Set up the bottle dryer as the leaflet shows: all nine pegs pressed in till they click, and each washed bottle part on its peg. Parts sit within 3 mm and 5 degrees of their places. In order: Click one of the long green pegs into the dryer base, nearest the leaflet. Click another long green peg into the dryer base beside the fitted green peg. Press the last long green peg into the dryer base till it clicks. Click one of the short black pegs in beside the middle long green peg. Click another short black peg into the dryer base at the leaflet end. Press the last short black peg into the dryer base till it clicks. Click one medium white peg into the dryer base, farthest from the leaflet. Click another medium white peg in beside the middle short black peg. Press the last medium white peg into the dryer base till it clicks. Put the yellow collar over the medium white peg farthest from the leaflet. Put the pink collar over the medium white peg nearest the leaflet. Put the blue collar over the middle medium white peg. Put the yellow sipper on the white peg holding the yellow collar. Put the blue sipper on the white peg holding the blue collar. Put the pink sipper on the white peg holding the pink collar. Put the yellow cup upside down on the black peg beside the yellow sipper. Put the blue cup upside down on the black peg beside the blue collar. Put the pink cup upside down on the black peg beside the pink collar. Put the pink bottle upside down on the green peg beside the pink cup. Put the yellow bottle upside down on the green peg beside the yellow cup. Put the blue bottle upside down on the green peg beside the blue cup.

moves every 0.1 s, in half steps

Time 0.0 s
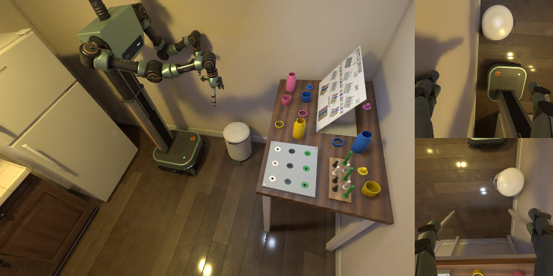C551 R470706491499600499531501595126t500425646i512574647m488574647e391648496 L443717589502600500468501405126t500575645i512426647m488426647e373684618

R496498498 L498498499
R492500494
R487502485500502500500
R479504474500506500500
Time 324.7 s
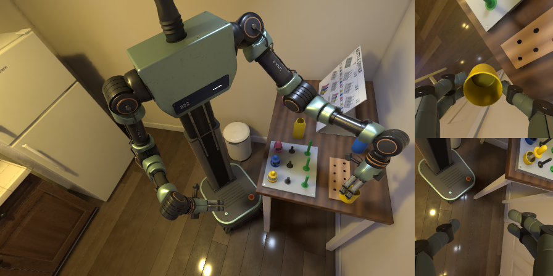C551 R460709324538588528592466482071t500455646i512544646m488544646e394670373 L590709325468591475580540544045t500531645i512469647m488469647e559652403

R536480513525516481500 L420490486485502522500
R534478512524516483500 L418488489486502524500
R533478514526516484500 L419486492486502524500
R531476513526516484500 L423486494485502522500
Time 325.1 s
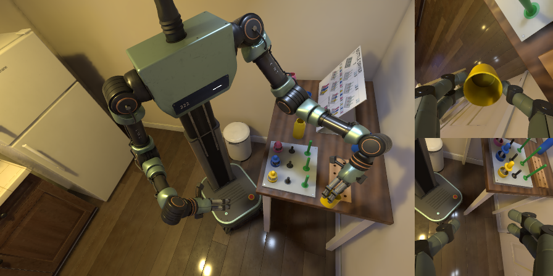C551 R469705326553576538584460464071t500455646i512544646m488544646e395670371 L572706322453582467573557538045t500531645i512469647m488469647e553658407

R531476510528516484500 L421484497487502523500
R529474509528516484500 L420482499486504524500
R526472506528514484500 L423480503485502526500
R527470504529514485500 L422478505485502526500
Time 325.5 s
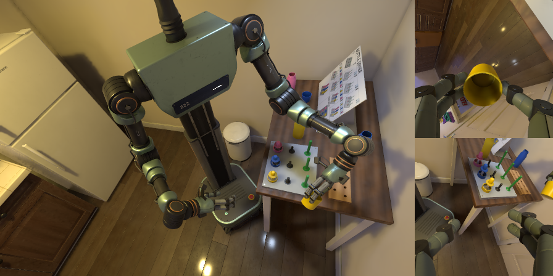C551 R476699328565560546574460446071t500455646i512544646m488544646e395670369 L555703321439569460562572530045t500531645i512469647m488469647e547662412

R525470503528514487500 L424476505487502527500
R523470502528514487500 L428472507487502527500
R521468502530512488500 L428470512487502527500
R521466499531512486500 L427468513486504529500
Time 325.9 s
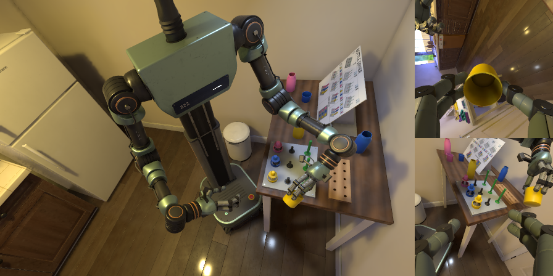C551 R481692328575543550565468431071t500455646i512544646m488544646e396670367 L539697323427551455547586522045t500531645i512469647m488469647e540666418

R520468496528512487500 L429464514486504529500
R516468494530510488500 L430460517486502529500
R514468494530510488500 L432460521486502529500
R513466491532510489500 L438460523485504531500
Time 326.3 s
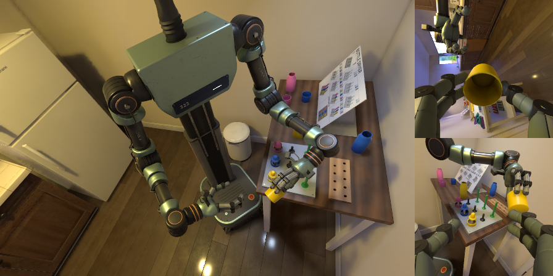C551 R485684326582524552556479420071t500455646i512544646m488544646e397670366 L523688326417530452528595512045t500531645i512469647m488469647e532669424

R511466490532508489500 L444460528485504531500
R510468489530508488500 L448460528486502529500
R507474490525508490500 L457464524490502524500
R504478491521506493500 L465470521492504521500
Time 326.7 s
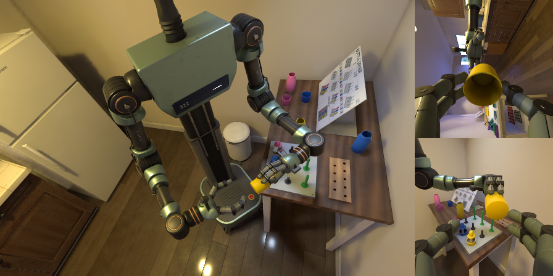C551 R488678323586506550550494414071t500455646i512544646m488544646e398670364 L512679331413508452507600502045t500531645i512469647m488469647e525671430

R503484495516504494500 L475478515493502514500
R502488496511502496500 L484486510496502509500
R500494500505502498500 L492492507497502505500
hold
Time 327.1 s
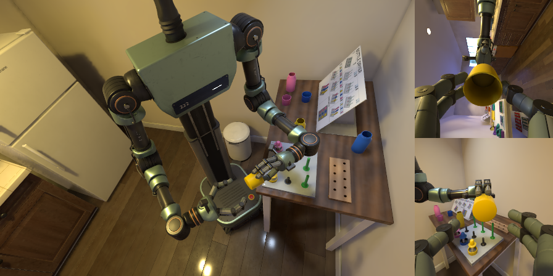C551 R488675321587499549549500413071t500455646i512544646m488544646e398670364 L508676333412500453500600499045t500531645i512469647m488469647e522671431

R501498503
hold
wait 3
L499500502
hold
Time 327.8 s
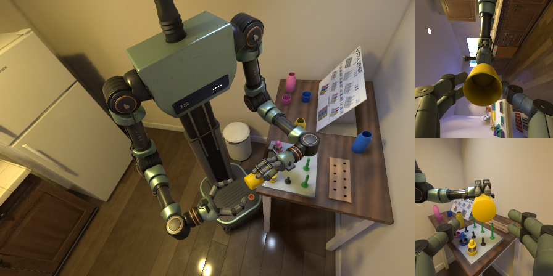C551 R488675321588499548548500412071t500455646i512544646m488544646e398670364 L508676333412499453499600499045t500531645i512469647m488469647e522671431

hold
hold
B500500503
B500502510
B500503519
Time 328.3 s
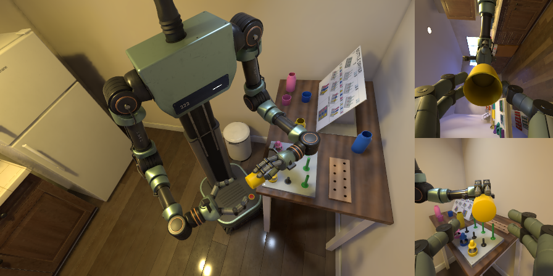C551 R490675322587499550550500413071t500455646i512544646m488544646e399670363 L510676334413499451500600499045t500531645i512469647m488469647e522671432

B500505528
B500506536
B500507544
R500498504 B500508552
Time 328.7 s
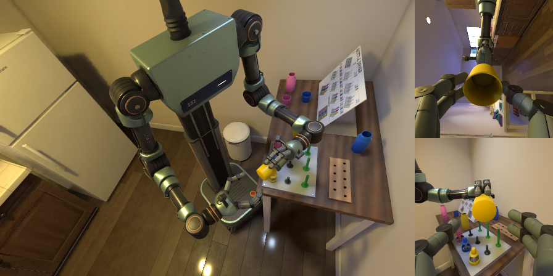C551 R502675327581499558558500419071t500455646i512544646m488544646e407670359 L520676341418499443500600499045t500531645i512469647m488469647e522671440

B499509559
B499510565
B499511569
B500512573
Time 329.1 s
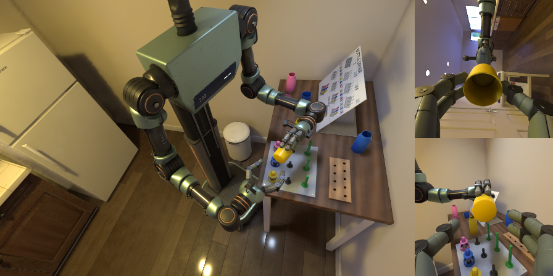C551 R522675340569499572572500431071t500455646i512544646m488544646e423670354 L537676358430499429500600499045t500531645i512469647m488469647e521671455

B500513578
B499513579
B499513582
B499513581
